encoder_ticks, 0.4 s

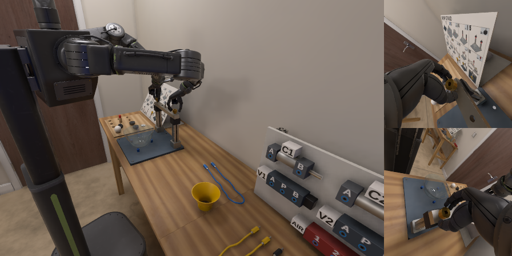R joints 86 38 -105 82 129 -67 -90, 493 -130 231, 0 1 -100, -48 88 1, 34, tips 13 16 104, 20 63 105, 5 62 105, -8 34 55, -18 33 50. L joints 105 3 -135 82 92 -81 148, 544 94 230, 0 0 -100, -28 -96 0, 34, tips 13 -16 104, 20 -62 106, 6 -63 106, -9 -34 55, -18 -32 50. Torso joints 851. Base. Camera -139 -853 590, 65 62 -44, 69 -72 2
3024,2486,858,2976,3511,1285,1030,34,13,16,104,20,63,105,5,62,105,-8,34,55,-18,33,50,3239,2079,515,2979,3094,1129,3733,34,13,-16,104,20,-62,106,6,-63,106,-9,-34,55,-18,-32,50,851,0,0,2048

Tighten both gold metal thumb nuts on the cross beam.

3023,2487,858,2977,3510,1286,1030,28,13,20,104,20,59,105,6,58,105,-8,34,56,-17,33,49,3240,2080,515,2982,3091,1131,3730,27,13,-20,105,20,-55,106,6,-57,106,-9,-35,55,-18,-32,50,851,0,0,2048
